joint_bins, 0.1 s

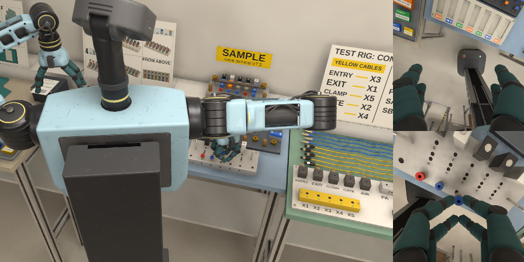R joints 54 95 -86 136 -113 66 -53, 284 -332 68, 0 0 -100, 18 -98 0, 9, tips 18 -12 131, 19 13 131, -19 7 129, -19 -7 129. L joints 104 60 -78 124 -70 106 -23, 362 204 341, 0 0 -100, 0 -100 0, 112, tips 19 66 131, 19 -66 131, -19 -66 131, -19 66 131. Torso joints 798. Base. Camera -620 -89 992, 75 -11 -66, -11 -99 4

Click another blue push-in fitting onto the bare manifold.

127 127 128 127 127 127 129 0 128 128 128 128 128 128 128 128 128 128 128 128 128 128 128 128 128 128 128 255 128 128 128 128 128 128 128 128 128 128 128 128 128 128 128 128
